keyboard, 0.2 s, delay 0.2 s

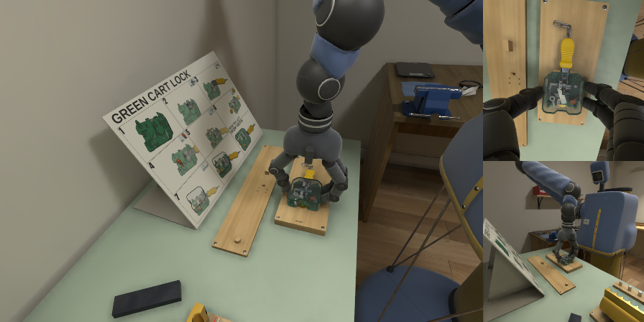R 114 431 430, -1 100 5, 95 2 -31, 65, tips 0 -45 173, 15 43 175, -15 43 173. Camera 475, -5 62 79, 100 8 0

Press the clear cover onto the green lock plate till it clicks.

> f2 thumb 0 -12 4 index 0 9 4 middle 0 9 4
